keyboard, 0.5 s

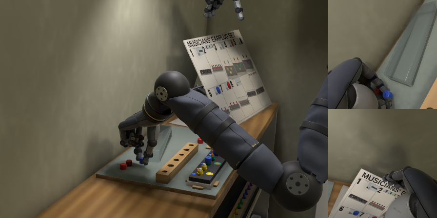R 174 102 1406, 0 100 0, -74 0 68, 96, tips 15 -12 123, 21 106 124, 4 106 125, -13 107 122, -28 104 102. L -41 411 1066, -3 100 4, 65 5 -75, 3, tips 15 -33 124, 16 -59 126, 7 -44 68, -10 -41 60, -21 -40 54. Camera 446, 1 27 96, 100 -3 0

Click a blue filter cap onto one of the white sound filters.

L> d1 r12 x3
